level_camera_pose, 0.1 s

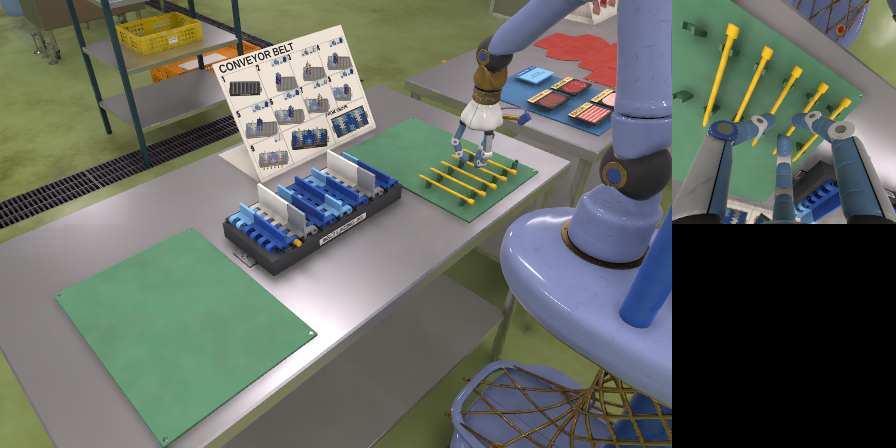R 326 645 1060, -1 100 0, -72 -1 -69, 23, tips 0 -20 147, 17 10 146, -17 10 146. Base. Camera 725, 0 62 78, 100 0 0
R582661515499600500428499431023t500500500i500500500m500500500 B500500500

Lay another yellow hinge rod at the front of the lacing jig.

R590662523500600500428500431025t500499500i501501500m499501500
